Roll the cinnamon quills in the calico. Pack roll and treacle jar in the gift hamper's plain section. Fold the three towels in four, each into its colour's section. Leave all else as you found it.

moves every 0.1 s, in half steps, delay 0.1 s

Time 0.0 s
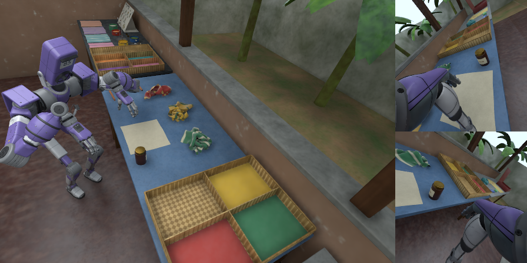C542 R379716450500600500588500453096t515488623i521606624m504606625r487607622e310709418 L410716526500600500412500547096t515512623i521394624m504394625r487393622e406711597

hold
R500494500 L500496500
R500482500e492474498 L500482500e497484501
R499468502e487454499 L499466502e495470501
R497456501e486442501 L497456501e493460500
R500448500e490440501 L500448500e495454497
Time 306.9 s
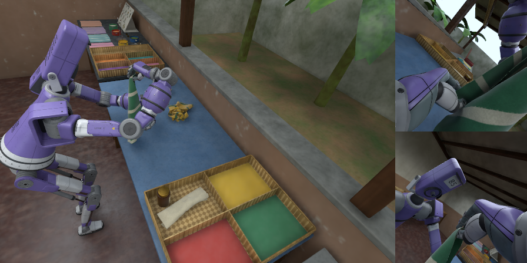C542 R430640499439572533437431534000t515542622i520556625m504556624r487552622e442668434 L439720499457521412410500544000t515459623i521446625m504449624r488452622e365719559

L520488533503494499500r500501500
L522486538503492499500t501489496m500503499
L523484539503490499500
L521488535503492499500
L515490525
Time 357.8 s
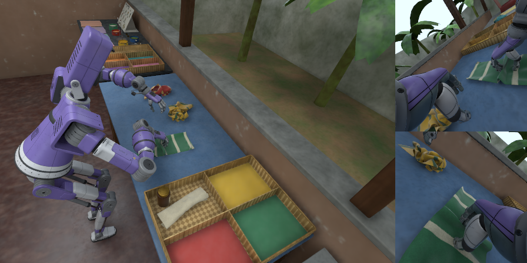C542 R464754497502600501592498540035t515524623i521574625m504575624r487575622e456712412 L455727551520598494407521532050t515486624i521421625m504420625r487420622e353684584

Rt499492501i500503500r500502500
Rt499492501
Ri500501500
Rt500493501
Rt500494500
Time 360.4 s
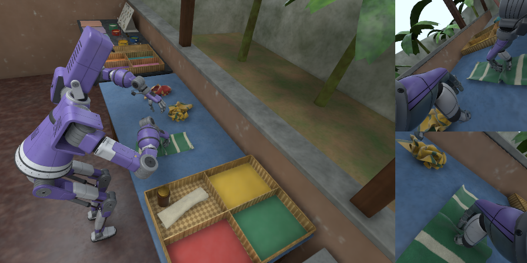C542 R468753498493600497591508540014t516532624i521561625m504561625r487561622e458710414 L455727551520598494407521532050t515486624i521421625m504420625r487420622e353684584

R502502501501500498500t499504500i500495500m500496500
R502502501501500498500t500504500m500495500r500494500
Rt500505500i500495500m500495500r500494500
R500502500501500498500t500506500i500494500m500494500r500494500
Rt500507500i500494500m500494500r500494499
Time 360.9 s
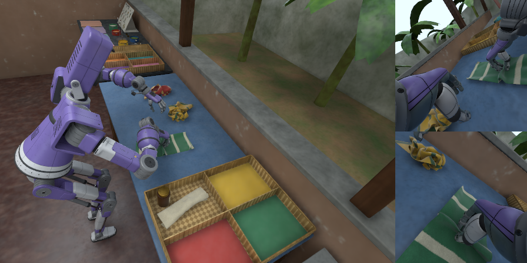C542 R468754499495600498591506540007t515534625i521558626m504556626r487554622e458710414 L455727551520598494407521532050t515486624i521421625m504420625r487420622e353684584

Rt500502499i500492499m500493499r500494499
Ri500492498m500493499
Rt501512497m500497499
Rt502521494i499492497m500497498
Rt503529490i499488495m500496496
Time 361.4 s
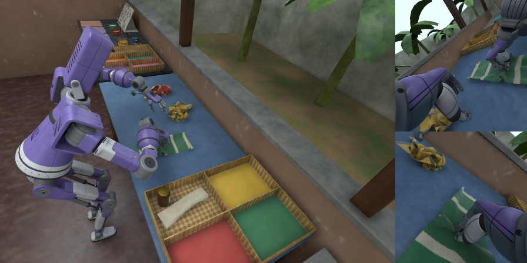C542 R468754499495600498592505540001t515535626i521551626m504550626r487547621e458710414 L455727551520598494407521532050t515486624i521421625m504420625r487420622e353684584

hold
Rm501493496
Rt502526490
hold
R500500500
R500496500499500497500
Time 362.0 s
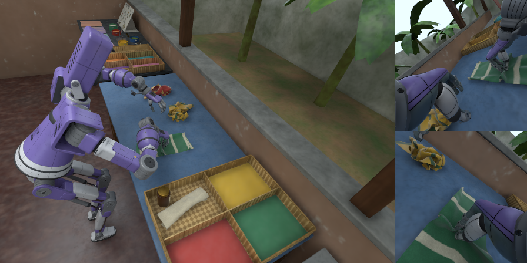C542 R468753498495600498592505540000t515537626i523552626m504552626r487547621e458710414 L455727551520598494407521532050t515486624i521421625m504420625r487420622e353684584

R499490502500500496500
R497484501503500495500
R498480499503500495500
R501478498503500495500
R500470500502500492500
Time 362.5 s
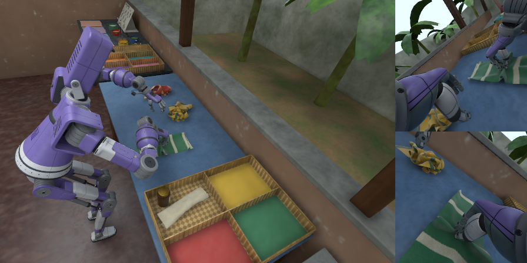C542 R468749499500600500592500540000t515537626i523552626m504553626r487547621e458709414 L455727551520598494407521532050t515486624i521421625m504420625r487420622e353684584

R500464500502500492500e511484502
R498454499503500490500e512480503
R498448499504500489500e510482503
R498446499504500489500e509484505
R498452499505500491500e509484505
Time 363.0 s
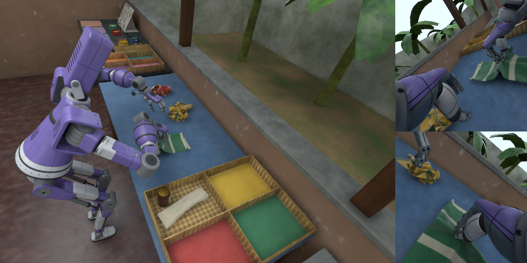C542 R468738498508600503591491540000t515538626i523552626m504553626r487547621e460706414 L455727551520598494407521532050t515486624i521421625m504420625r487420622e353684584

R498464499504500493500
R500474500
R500488500499500497500
hold
hold
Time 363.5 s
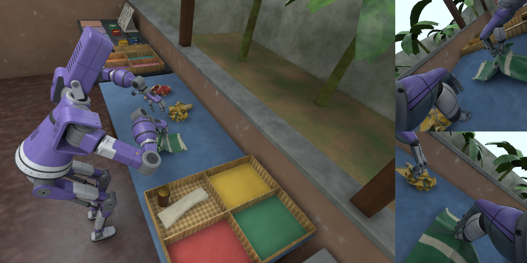C542 R468731498513599505591486540000t515538626i523552626m504553626r487547621e462703415 L455727551520598494407521532050t515486624i521421625m504420625r487420622e353684584

hold
R500494500501500498500 L500498500
R500486500 L502494501
R500474500502500497500 L502490501
R500464500503500495500 L502486501498500499500
R501454498504500493500 L502482501499500497500
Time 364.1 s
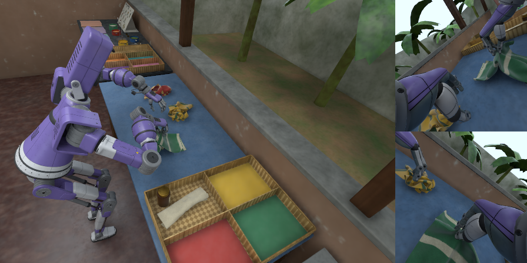C542 R468727498515599507590484540000t515538626i523552626m504553626r487547621e462702416 L455726551520598493407521532050t515486624i521421625m504420625r487420622e353684584

R501450498502500492500 L503480502
R503444499503500490500e512472507 L503478502
R503442499503498490500e512468507 L505476503498500499500
R503442499503498490500e512468507 L505474503499500497500
R501444498504500493500 L503474502499500497500
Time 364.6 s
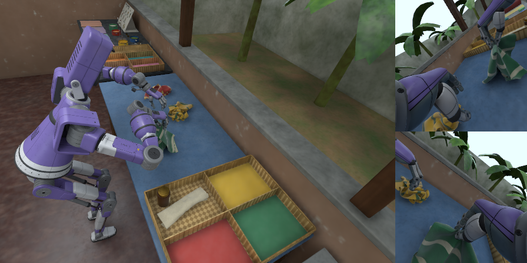C542 R469711498524597510588474540000t515538626i523552626m504553626r487547621e466694418 L457719552522597493408523531050t515486624i521421625m504420625r487420622e353682585

R503448499504500493500 L503476502
R504452498502498492500 L503478502499500497500
R506458497502498492500 L503478502
R512460495504498493500 L503476502499500497500e499488502
R516462493504500493500 L503476502e501484503
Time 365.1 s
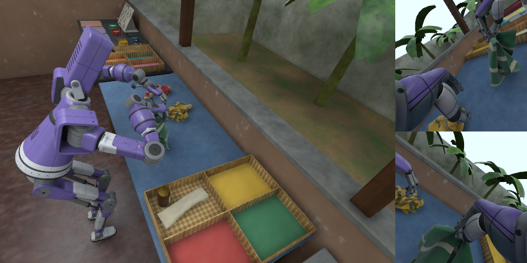C542 R470700498529595513586468540000t515538625i523552626m504553626r487547621e467690419 L457713552523597492408525531050t515486624i521421625m504420625r487420622e353681585

R519460491504500493500 L502474504499500497500e499488502
R523462488502498492500 L501474505
R526460487502498492500 L501474505499500497500
R527464486504498493500 L501474505498500496500
R530464485504498493500 L500474507
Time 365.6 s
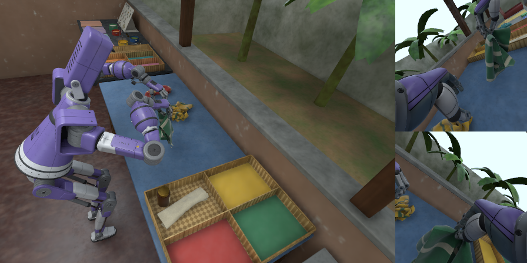C542 R477688495536592517583460540000t515538625i524552626m504553626r487547621e468684413 L458706553526596491409528531050t515486624i521421625m504420625r487420622e353678585

R531466483504498493500 L500474507499500497500
R531468483503500495500 L501476505499500497500
R528472484503500495500 L501478505
R526474487503498495500 L501480505499500497500
R523478488503498495500e497486477 L501484503
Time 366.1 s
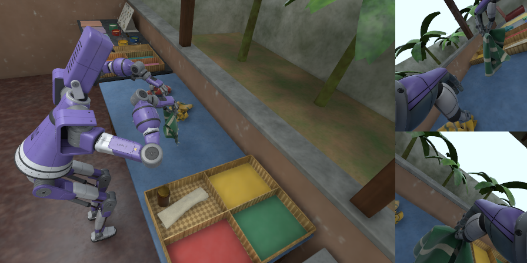C542 R484681491540590520581456539000t515538625i524552626m504553626r487547621e468682408 L458700555528596491410529531050t515486624i521421625m504420625r487420622e353676585

R518480490 L499486502
R513486494502500497500 L499490502
R506492497 L501494503
R504498498 L502498501
L501498498498500499500
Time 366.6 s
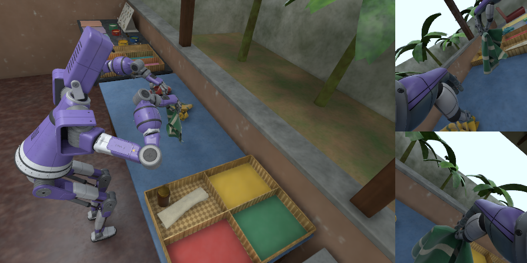C542 R488677489542588521579453539000t515538625i524552626m504553626r487547621e467679404 L458697555529595490410530531050t515486624i521421625m504420625r487420622e353676585

hold
hold
hold
hold
hold
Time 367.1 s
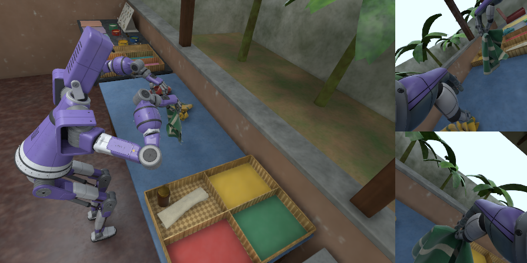C542 R488677489542588521579453539000t515538625i524552626m504553626r487547621e467679403 L458697555529595490410531530050t515486624i521421625m504420625r487420622e353676585

hold
hold
hold
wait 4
B500499500
B500497500
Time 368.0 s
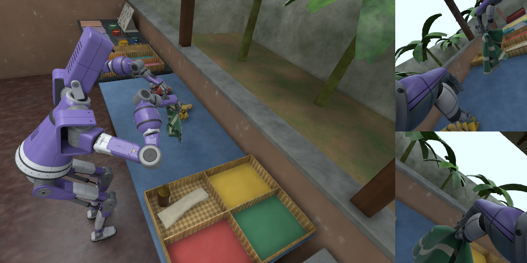C542 R488677489542588521579453539000t515538625i524552626m504553626r487547621e467679403 L458697555529595490410531530050t515486624i521421625m504420625r487420622e353676585

L500500500 B500494500
B500491500
B500489500
B500487500
B500484500
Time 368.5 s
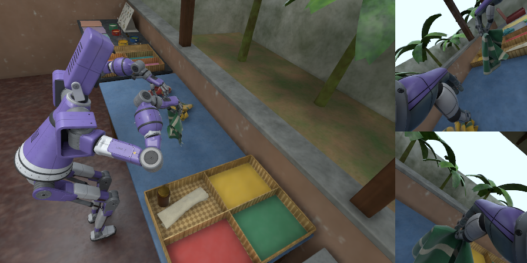C542 R490677485542588521579453539000t515538625i524552626m504553626r487547621e469679399 L461697551529595490410531530050t515486624i521421625m504420625r487420622e355676581

B500482500
B500480500
B500478500
B500475500
B500473500
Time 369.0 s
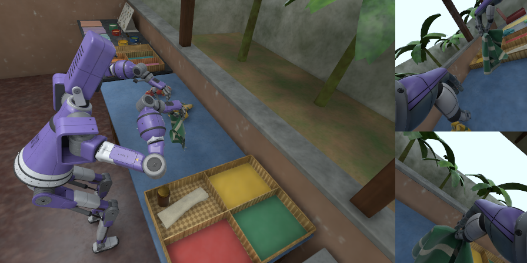C542 R495677475542588521579453539000t515538625i524552626m504553626r487547621e474679389 L465697541529595490410531530050t515486624i521421625m504420625r487420622e360676571

B500472500
B500471500
B500468500
B500467499
B499466499
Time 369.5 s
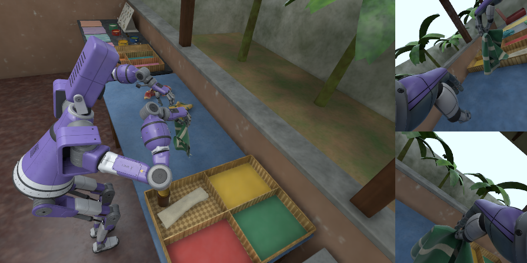C542 R503677460542588521579453539000t515538625i524552626m504553626r487547621e482679374 L473697526529595490410531531050t515486624i521421625m504420625r487420622e367676557

B499464500
B500462500
B500462500
R502500501 B500462500
B500461500
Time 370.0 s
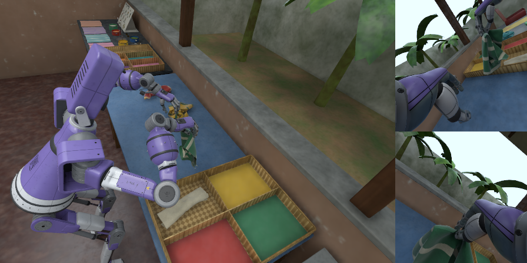C542 R512677442542588521579453539000t515538625i524552626m504553626r487547621e490679356 L482697508529595490410531531050t515486624i521421625m504420625r487420622e376676539

B500460500
B500459500
B500459500
B500459500
B500459500
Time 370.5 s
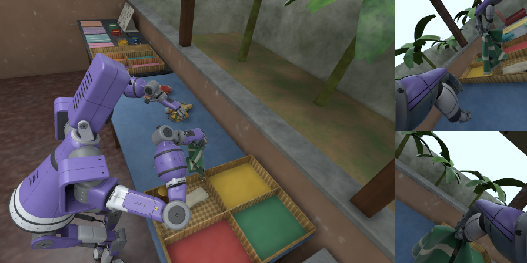C542 R520677425542588521579453539000t515538625i524552626m504553626r487547621e498679341 L490697491529595490410531531050t515486624i521421625m504420625r487420622e384676523

B500460500
B500460499
B500460499
B500460500
B500461500
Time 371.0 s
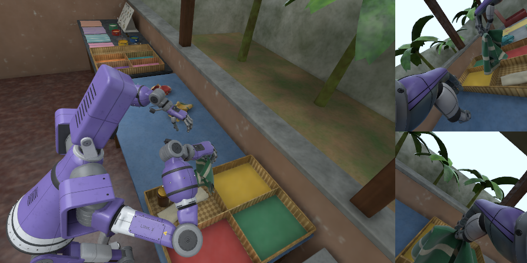C542 R531677403542588521579453539000t515538625i524552626m504553626r487547621e510679317 L501697469529595490410531531050t515486624i521421625m504420625r487420622e396676500

B500462500
B500462500
B500463500
B500464500
B500466500
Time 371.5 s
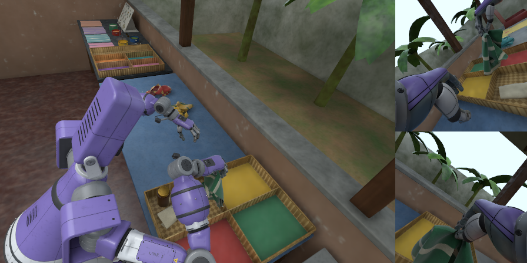C542 R540677385542588521579453539000t515538625i524552626m504553626r487547621e518679300 L510697452529595490410531531050t515486624i521421625m504420625r487420622e405676482

B500467500
B500469500
B500471500
B500474500
B500476500
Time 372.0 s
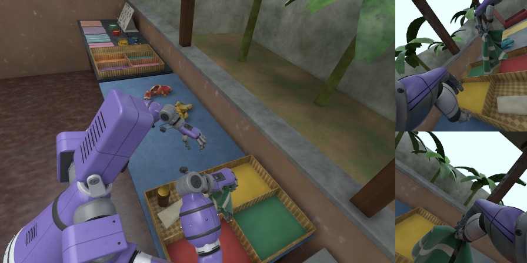C542 R546677372542588521579453539000t515538625i524552626m504553626r487547621e524679288 L517697438529595490410531531050t515486624i521421625m504420625r487420622e411676470

B500477500
B500479500
B500481500
B500483499
B500485499
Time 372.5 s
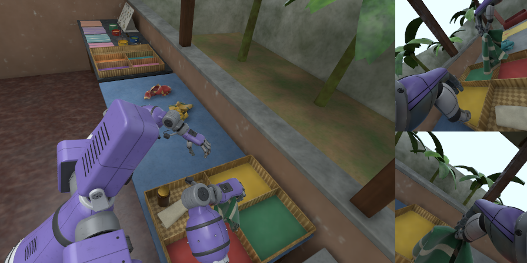C542 R552677361542588521579453539000t515538625i524552626m504553626r487547621e530679276 L522697427529595490410531531050t515486624i521421625m504420625r487420622e417676458

B500488500
B500490501
B500493500
B500495500
hold
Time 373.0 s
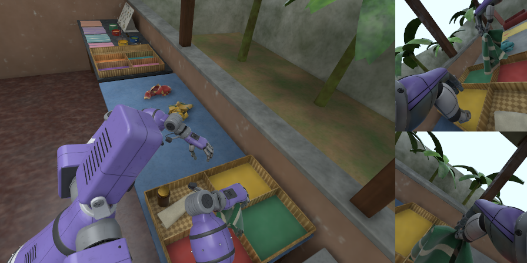C542 R554677357542588521579453539000t515538625i524552626m504553626r487547621e532679272 L524697423529595490410531531050t515486624i521421625m504420625r487420622e419676454

hold
hold
hold
hold
hold
hold
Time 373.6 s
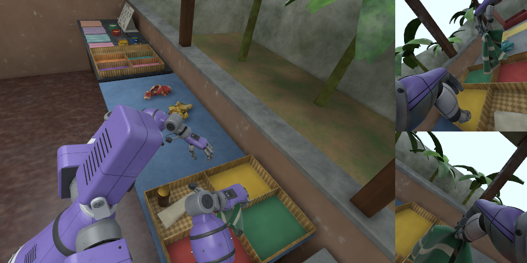C542 R554677357542588521579453539000t515538625i524552626m504553626r487547621e532679271 L524697423529595490410531531050t515486624i521421625m504420625r487420622e419676454

hold
hold
hold
hold
hold
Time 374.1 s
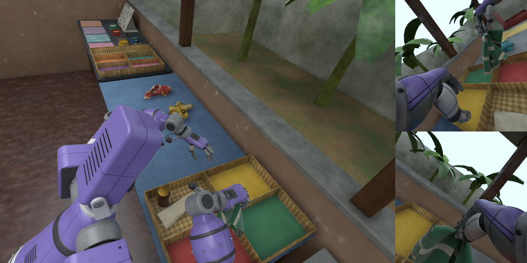C542 R554677357542588521579453539000t515538625i524552626m504553626r487547621e532679271 L524697423529595490410531531050t515486624i521421625m504420625r487420622e419676454

hold
hold
hold
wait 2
R501506498
R501514494499500502500
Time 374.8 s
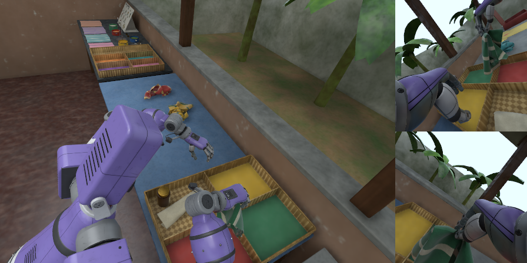C542 R554677357542588521579453539000t515538625i524552626m504553626r487547621e532679271 L524697423529595490410531531050t515486624i521421625m504420625r487420622e419676454

R503524488497500505500
R503532483496500507500
R505540480496500507500
R506546478496500507500
R506546478496500507500
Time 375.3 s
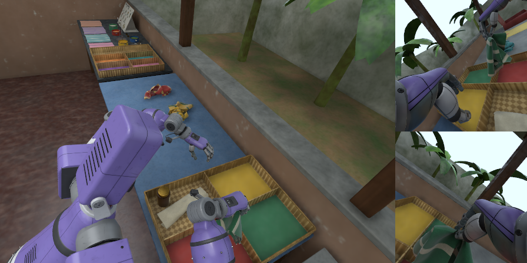C542 R555685353538591519581458540000t515538625i524552626m504553626r487547621e531682267 L524697423529595490410531531050t515486624i521421625m504420625r487420622e419676454

R506546478495500509500
R505544480497500510500
R506538482498500508500
R504526486497500505500
R503518490
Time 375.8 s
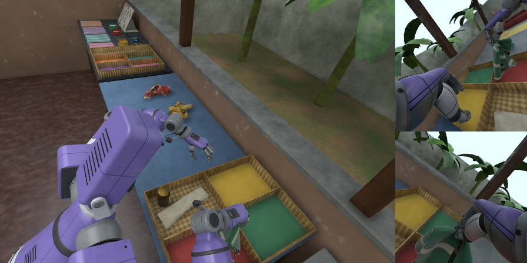C542 R556697347531594515584465541000t515538625i524552626m504553626r487547621e527687258 L524697423529595490410531531050t515486624i521421625m504420625r487420622e419676454

hold
hold
hold
B503500500
B515500500
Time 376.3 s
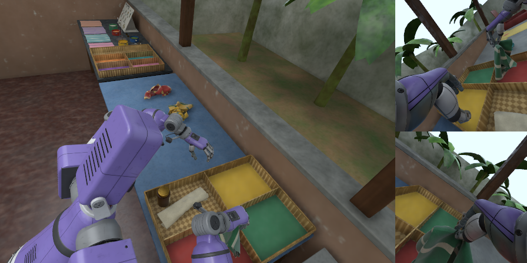C542 R556698347531594515584466542000t515538625i524552626m504553626r487547621e527687258 L524697423529595490410531531050t515486624i521421625m504420625r487420622e419676454

B531500499
B544499499
B552499498
B552500499
B545500499
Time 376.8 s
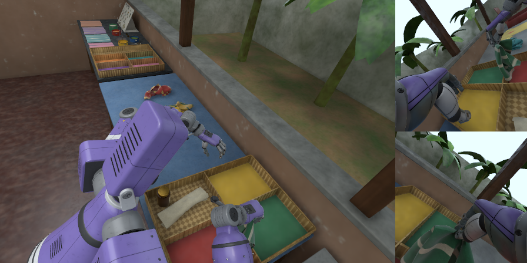C542 R574698355531594515584466541000t515538625i524552626m504553626r487547621e541687265 L543697431529595489410531531050t515486624i521421625m504420625r487420622e434676461

B530500499
B512500499
R491496495
hold
hold
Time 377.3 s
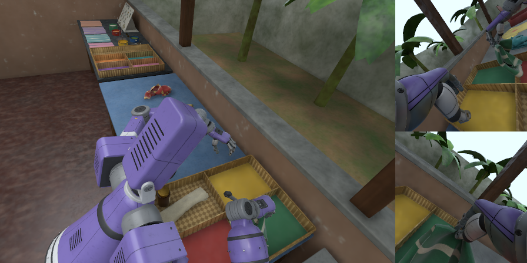C542 R583698359531594515584466541000t515538625i524552626m504553626r487547621e553687270 L552697435529595489410531531050t515486624i521421625m504420625r487420622e447676467

hold
hold
hold
hold
hold
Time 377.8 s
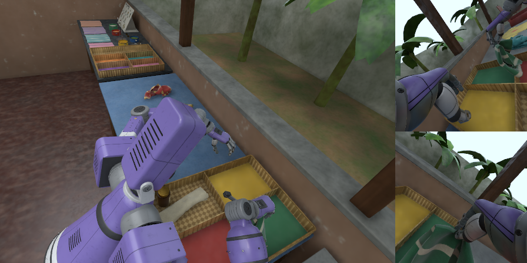C542 R583698359531594515584466541000t515538625i524552626m504553626r487547621e553687270 L552697436529595489410531531050t515486624i521421625m504420625r487420622e447676467

hold
hold
hold
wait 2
R507504504
R516510509499500502500
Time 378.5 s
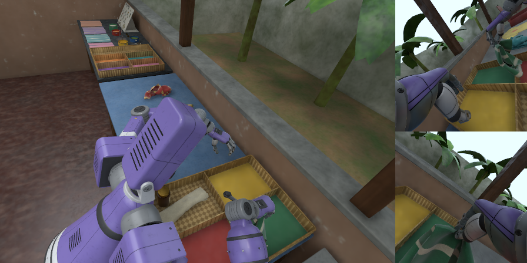C542 R583698359531594515584466541000t515538625i524552626m504553626r487547621e553687270 L552697436529595489410531531050t515486624i521421625m504420625r487420622e447676467

R527518513
R536524518499500502500
R542530523498500503500
R546532525498498503500
R544534524500498504500
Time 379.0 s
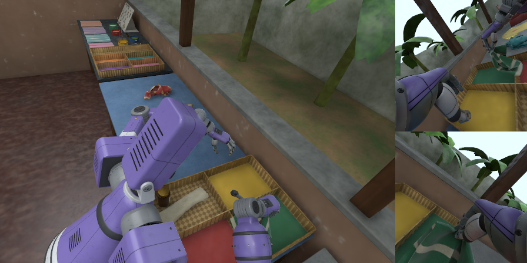C542 R592704364528595513585469542000t515538625i524552626m504553626r487547621e554690274 L552697436529595489410531531050t515486624i521421625m504420625r487420622e447676467

R541534522500500504500
R536532518498500503500
R530534515
R527536513498500503500e502506513
R528538512
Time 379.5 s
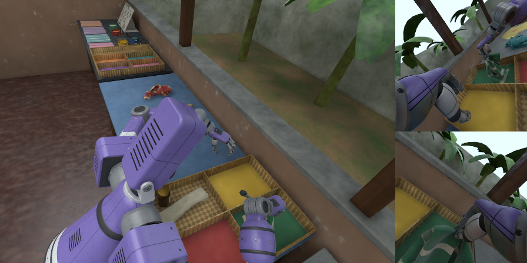C542 R602715369524596512586473543000t515538625i524552626m504553626r487547621e555694281 L552697436529595489410531531050t515486624i521421625m504420625r487420622e447676467

R527538513498500503500
R524540514498500503500
R525540512500500504500
R526540511500500504500
R526536511498500503500
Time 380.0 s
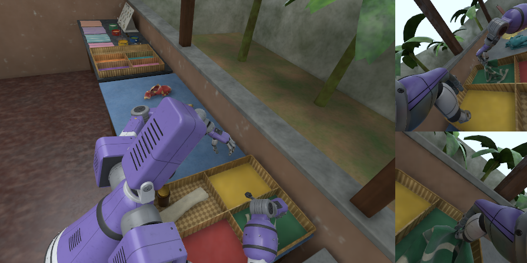C542 R609724372521597510587477543000t515538625i524552626m504553626r487547621e555696284 L552697436529595489410531531050t515486624i521421625m504420625r487420622e447676467

R525536512498500503500
R527536513
R527536513499500502500
R527534513499500502500
R527532513498500503500
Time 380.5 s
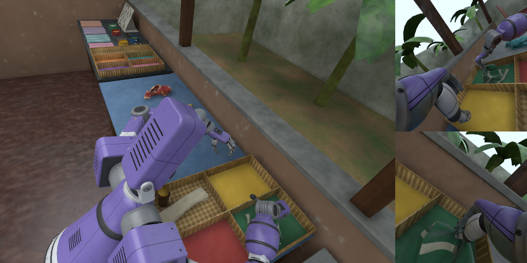C542 R616734375518598509588480544000t515538625i524552626m504553626r487547621e555699291 L552697436529595489410531531050t515486624i521421625m504420625r487420622e447676467

R525530512
R527528513499500502500
R527526513499500502500
R529522514499502502500e505492531
R530520515499502502500e506490538
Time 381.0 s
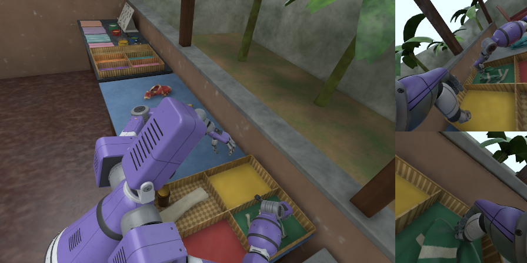C542 R623742379515599507588484544000t515538625i524552626m504553626r487547621e556700299 L552697436529595489410531531050t515486624i521421625m504420625r487420622e447676467

R532520516498500503500
R534520517
R530520515499500502500
R529518514499500502500
R525514512499500502500
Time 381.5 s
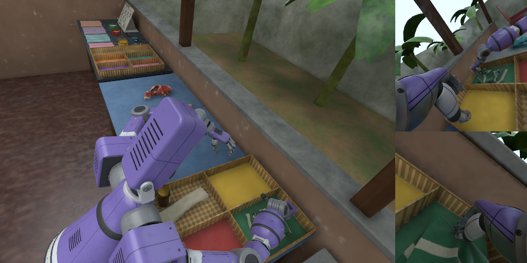C542 R631747383512599506589487544000t515538625i524552626m504553626r487547621e556698310 L552697436529595489410531531050t515486624i521421625m504420625r487420622e447676467

R518508508
R511506504
hold
hold
hold
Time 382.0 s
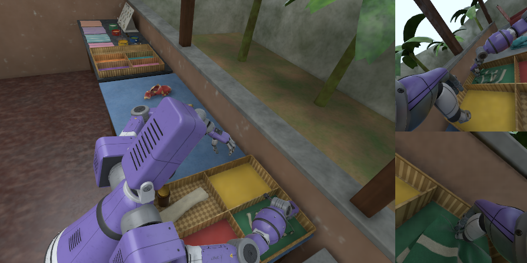C542 R635749385511599505589487544000t515538625i524552626m504553626r487547621e555696318 L552697436529595489410531531050t515486624i521421625m504420625r487420622e447676467

hold
R502502501
R503506502
R505506503
R505506503
R503502502t501519493i497491496m500495497r500502500
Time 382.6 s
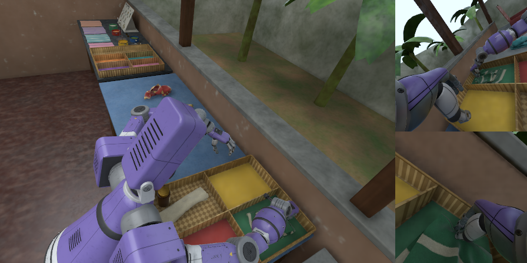C542 R635750385511599505589487544000t515538625i524552626m504553626r487547621e555696320 L552697436529595489410531531050t515486624i521421625m504420625r487420622e447676467

R503500502t500510497i497496498m500498498r500505500
R504500500t500498499i498507500m500506499r500513501
R503500502t500502499i499501499m500501499r500505500
R503500502501500498500t500495499i499506498m500506499r500507500
R503498502t500497499i500502499m500501500r500501500
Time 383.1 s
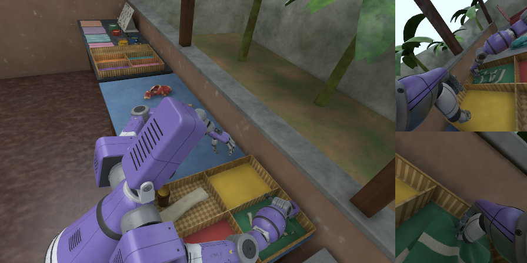C542 R636750386512599506589487544003t515538625i521556626m504556625r487556622e555696321 L552697436529595489410531531050t515486624i521421625m504420625r487420622e447676467

R503500499t500491499i500507500m500507500r500507500
R502498501t500491500i500508501m500508500r500509500
R500494500
R500486500
R501476498
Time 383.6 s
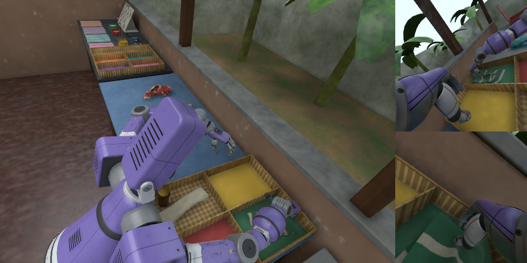C542 R637749386512599506589486544023t515528624i521565626m504566625r487566622e555695321 L552697436529595489410531531050t515486624i521421625m504420625r487420622e447676467

R498468499
R498464499
R498464499
R498470499
R497476501t500502500i500499499m500499500r501499500
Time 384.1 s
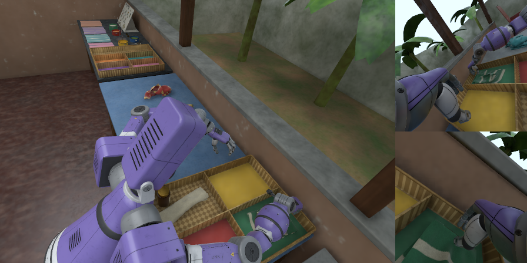C542 R637741385512599506589486544024t515527624i521566626m504566625r487567622e557693318 L552697436529595489410531531050t515486624i521421625m504420625r487420622e447676467

R490484501t501504499i500497499
R482488503t500502500i500498500m500498500r500497500
R470492503499500502500t500502500m499500500
R461494507498500503500t501507498i500497499m500498499r500497500
R454496510497500505500t500502500i500498500m500497500e502502480
